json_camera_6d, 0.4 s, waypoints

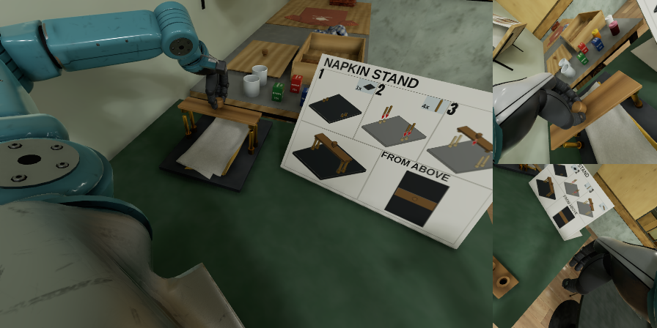R 434 238 206, 0 69 72, 19 -71 68, 30, tips 15 25 124, 21 69 126, 4 70 125. L -76 -166 618, 0 69 72, -34 68 -65, 17, tips 15 -30 123, 21 -65 125, 4 -61 125. Base. Head 51 46. Camera 481, 0 -70 -72
{"right": {"position": [0.434, 0.238, 0.206], "rotation": [-0.981, -0.136, 0.136, 0.192, -0.707, 0.681], "gripper": 0.030, "thumb": [0.015, 0.025, 0.124], "index": [0.021, 0.069, 0.126], "middle": [0.004, 0.070, 0.125]}, "left": {"position": [-0.076, -0.166, 0.618], "rotation": [0.941, 0.248, -0.231, -0.339, 0.678, -0.652], "gripper": 0.017, "thumb": [0.015, -0.030, 0.123], "index": [0.021, -0.065, 0.125], "middle": [0.004, -0.061, 0.125]}, "base": [0.000, 0.000, 0.000], "head": [0.898, 0.799]}

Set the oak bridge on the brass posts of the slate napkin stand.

{"right": {"position": [0.434, 0.238, 0.206], "rotation": [-0.981, -0.136, 0.136, 0.192, -0.707, 0.681], "gripper": 0.030, "thumb": [0.015, 0.024, 0.124], "index": [0.021, 0.069, 0.125], "middle": [0.004, 0.070, 0.125]}, "left": {"position": [-0.079, -0.161, 0.623], "rotation": [0.939, 0.233, -0.253, -0.344, 0.672, -0.656], "gripper": 0.002, "thumb": [0.015, -0.044, 0.119], "index": [0.021, -0.055, 0.122], "middle": [0.005, -0.057, 0.124]}, "base": [0.000, 0.000, 0.000], "head": [0.896, 0.800]}
